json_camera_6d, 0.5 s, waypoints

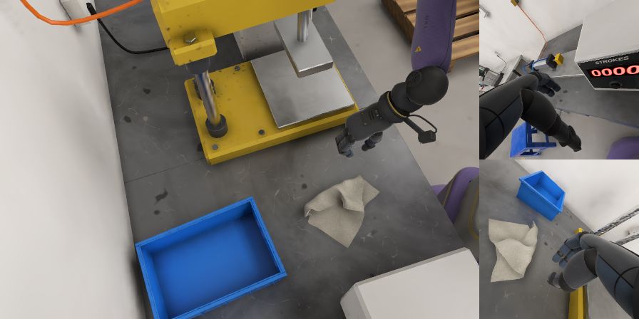R 258 -26 847, 10 44 89, -99 15 4, 20, tips 17 22 106, 26 58 106, 7 58 106. L 527 222 547, 14 39 91, 47 -84 28, 83, tips 17 11 104, 26 -92 107, 7 -92 107. Camera 868, -11 -45 -89
{"right": {"position": [0.258, -0.026, 0.847], "rotation": [0.113, 0.884, -0.454, -0.988, 0.148, 0.042], "gripper": 0.020, "thumb": [0.017, 0.022, 0.106], "index": [0.026, 0.058, 0.106], "middle": [0.007, 0.058, 0.106]}, "left": {"position": [0.527, 0.222, 0.547], "rotation": [-0.873, -0.383, 0.302, 0.466, -0.838, 0.283], "gripper": 0.083, "thumb": [0.017, 0.011, 0.104], "index": [0.026, -0.092, 0.107], "middle": [0.007, -0.092, 0.107]}}

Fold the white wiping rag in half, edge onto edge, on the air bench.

{"right": {"position": [0.243, 0.025, 0.838], "rotation": [-0.187, 0.894, -0.408, -0.981, -0.146, 0.128], "gripper": 0.001, "thumb": [0.017, 0.032, 0.104], "index": [0.026, 0.051, 0.105], "middle": [0.007, 0.053, 0.106]}, "left": {"position": [0.527, 0.222, 0.547], "rotation": [-0.873, -0.383, 0.302, 0.466, -0.838, 0.284], "gripper": 0.083, "thumb": [0.017, 0.011, 0.104], "index": [0.026, -0.092, 0.107], "middle": [0.007, -0.092, 0.107]}}
